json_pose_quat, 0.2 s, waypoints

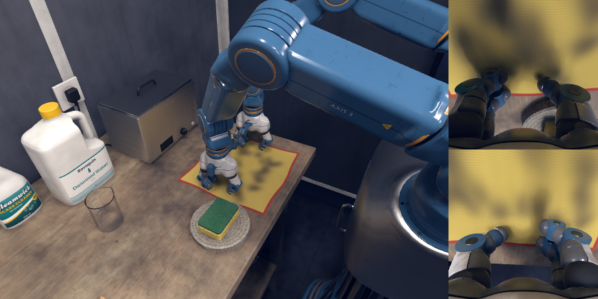R 530 -104 23, 0 0 -100, 100 3 0, 40, tips 0 -32 116, 15 30 117, -15 30 117. L 520 111 23, 0 0 -100, -100 -2 0, 39, tips 0 32 116, 15 -30 117, -15 -30 117. Camera 161 608 647, 44 -64 -63, -85 -53 -5
{"right": {"position": [0.530, -0.104, 0.023], "rotation": [0.001, -0.698, -0.716, 0.001], "gripper": 0.040, "thumb": [0.000, -0.032, 0.116], "index": [0.015, 0.030, 0.117], "middle": [-0.015, 0.030, 0.117]}, "left": {"position": [0.520, 0.111, 0.023], "rotation": [0.000, 0.715, -0.700, -0.001], "gripper": 0.039, "thumb": [0.000, 0.032, 0.116], "index": [0.015, -0.030, 0.117], "middle": [-0.015, -0.030, 0.117]}}

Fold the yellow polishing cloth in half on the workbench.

{"right": {"position": [0.529, -0.104, 0.019]}, "left": {"position": [0.520, 0.112, 0.020], "rotation": [0.000, 0.715, -0.699, 0.000], "gripper": 0.040}}
